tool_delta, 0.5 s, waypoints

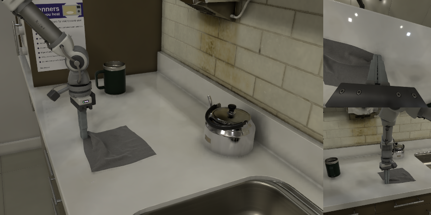R -231 515 907, 0 100 0, -55 0 84, 0. Camera 529, 1 42 91, 100 -2 0

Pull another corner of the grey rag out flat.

R527504503500500500505
